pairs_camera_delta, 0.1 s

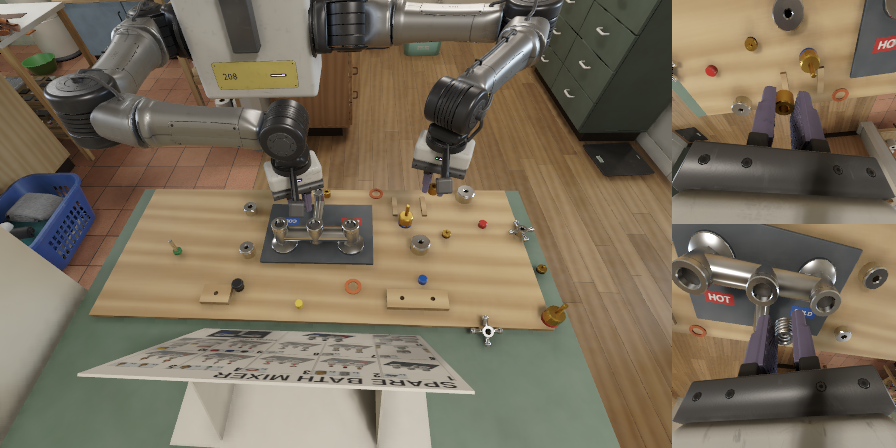R -73 -42 664, 4 62 78, -94 29 -17, 18. L 196 -79 659, 4 62 78, -92 -28 27, 19. Base. Camera 1485, -5 -62 -78

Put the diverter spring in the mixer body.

R: position x=+19 y=+13 z=+3 rotation rx=-0.3 ry=+0.1 rz=-0.1 grip=-4 | L: position x=+0 y=+0 z=+0 rotation rx=+0.0 ry=+0.0 rz=+0.0 grip=-5
